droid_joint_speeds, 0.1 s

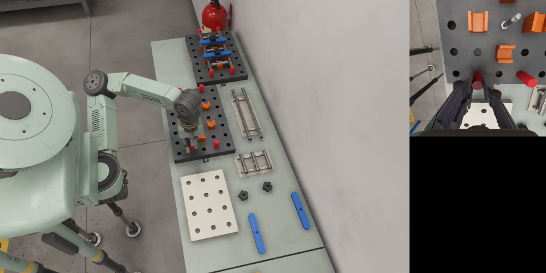R joints -93 105 64 128 62 100 49, 526 136 79, 0 0 -100, 100 0 0, 18. Torso joints 581. Base. Camera 462 -431 1006, 11 54 -84, 98 -20 0

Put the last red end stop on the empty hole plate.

[0.00, -0.03, 0.05, 0.03, 0.05, -0.03, -0.01, 1.00, 0.000, 0.000, 0.000, 0.00]
